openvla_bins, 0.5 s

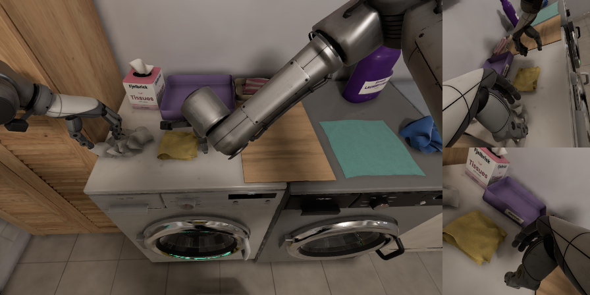R -50 -20 645, 0 65 76, -1 -76 65, 50, tips 13 18 134, 25 84 135, 6 84 135, -11 84 131. L -313 -22 566, 0 65 76, -79 47 -41, 49, tips 13 -19 134, 25 -83 136, 7 -83 135, -11 -84 131. Base. Head 0 49. Camera 551, 0 -66 -75

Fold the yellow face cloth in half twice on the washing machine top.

111 139 141 132 167 170 103 128 132 128 128 124 128 128 124 128 128 124 128 128 128 128 128 128 128 120 128 128 128 128 128 128 128 128 128 128 128 128 128 128 128 128 128
